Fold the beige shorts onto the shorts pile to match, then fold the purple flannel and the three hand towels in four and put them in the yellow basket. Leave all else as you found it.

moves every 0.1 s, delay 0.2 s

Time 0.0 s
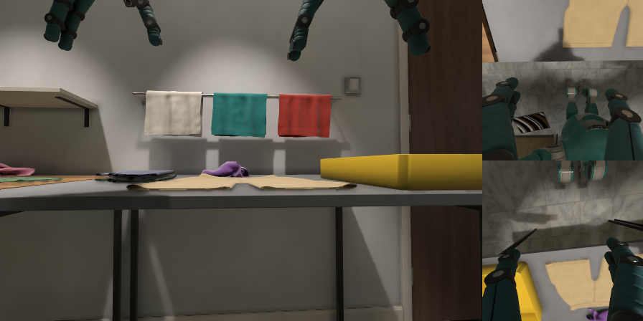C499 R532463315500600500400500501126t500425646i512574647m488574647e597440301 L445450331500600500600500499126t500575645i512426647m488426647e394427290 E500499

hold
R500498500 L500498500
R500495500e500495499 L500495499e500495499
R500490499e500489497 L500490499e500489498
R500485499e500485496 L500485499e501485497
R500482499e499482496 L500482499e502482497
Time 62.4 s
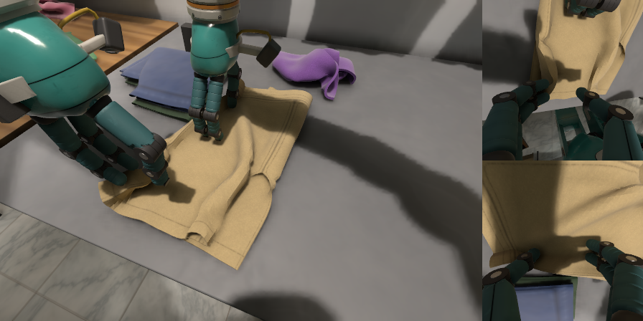C552 R489561323499600500465499406069t500456646i512543646m488543646e542481274 L468551286524597491590474466040t500529646i512472646m488473646e399446307 E520552

R500509500i500500501
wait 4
L499499500500500499500
Rm500501501 L499499498499500499500
Ri500500502 L499499496498500499500
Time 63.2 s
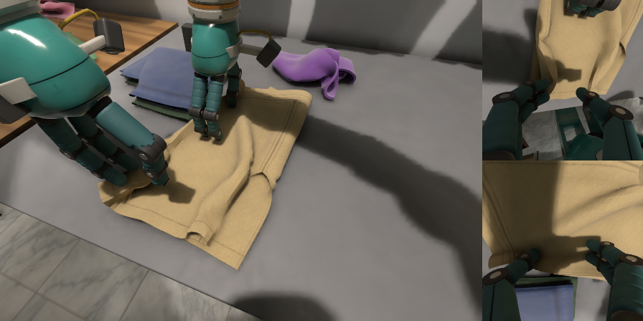C552 R489561323499600499465499406070t500456646i512543646m488543646e542481274 L468551286524597491590474466040t500529646i512472646m488473646e399446307 E520552

L498499496498500499500
L498500496497500499500
L498500496
L499499497498500499500
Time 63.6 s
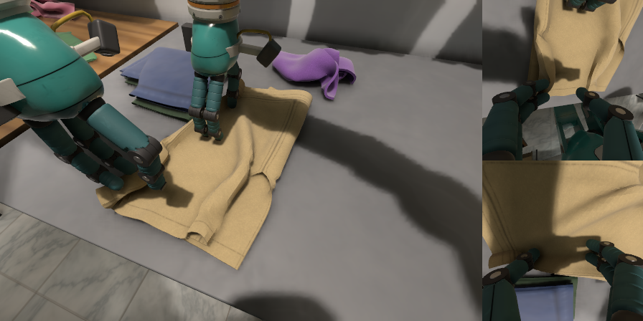C552 R489561323499600499465499406070t500456646i512543646m488543646e542481274 L467550284526596489590472467040t500529646i512472646m488473646e397446306 E520552

Ri500501501 L499499496498500499500
L498500496498500500500
L497500496497501500500
Rt500499499 L498500496497501499500
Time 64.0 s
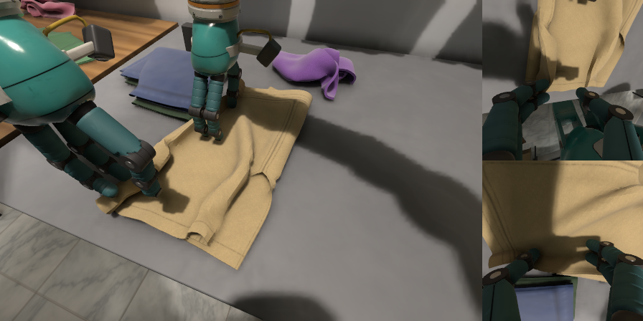C552 R489560323499600499465498406070t500456646i512543647m488543646e542481274 L467550282527595486590470468040t500529646i512472646m488473646e396446306 E520552

L498500496498500499500
Rm500502501 L498500495498500499500
L498499495498500499500
L498499495497500499500
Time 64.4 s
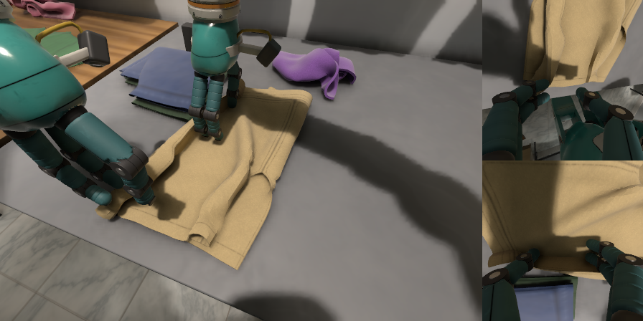C552 R489560323499600499465498406070t500456645i512543646m488543646e542481274 L466550280528594482589468468040t500529646i512472646m488473646e395446305 E520552

Rt500500501 L498500495e496503498
Rm500501501 L499500496498500499500e495504498
Ri500501502 L498500495497500499500e495504497
L498499494497500500500e495501498
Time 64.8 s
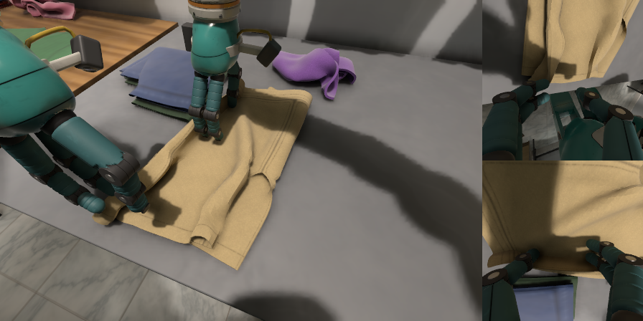C552 R489560323499600498465498406071t500456645i512543646m488543647e542481274 L465550277529593479589466469040t500529646i512472646m488473646e393446304 E520552

R500510499 L498499494497500500500
Ri500500501 L497500494497500499500
R501510500m500499501 L497500494497500499500
Rm500498501 L497500493497500500500
